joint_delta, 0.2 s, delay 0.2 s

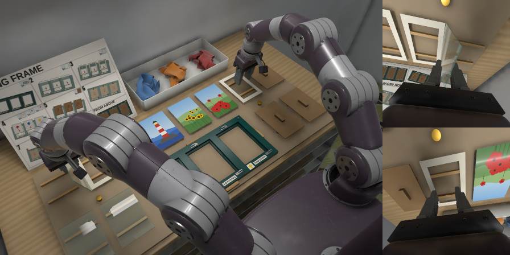R joints 13 49 11 64 2 49 -15, 597 -305 66, 13 0 -99, -1 100 0, 42. L joints 24 40 16 70 11 39 -30, 581 389 100, 30 1 -95, -2 100 0, 25. Torso joints 656. Base. Camera -20 348 849, 53 -35 -78, -57 -82 -2

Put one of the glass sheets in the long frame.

R500501500499500501501500 L499501499498498503502475 B500500500
